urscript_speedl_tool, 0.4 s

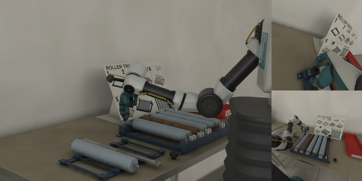R -24 440 1699, -1 100 0, -22 0 98, 48, tips 15 15 124, 24 78 125, 7 78 125, -10 40 66, -21 39 60. Base. Camera 532, 1 19 98, 100 -5 0

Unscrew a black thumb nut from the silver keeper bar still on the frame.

speedl(in_tool([0.000, 0.001, 0.000, 0.00, 0.00, 1.38]), a=5)
rq_move(129)
set_thumb([0.000, 0.000, 0.000])
set_index([0.000, 0.000, 0.000])
set_middle([0.000, 0.000, 0.000])
set_ring([0.000, 0.000, 0.000])
set_little([0.000, 0.000, 0.000])
set_base([0.000, 0.000, 0.000])
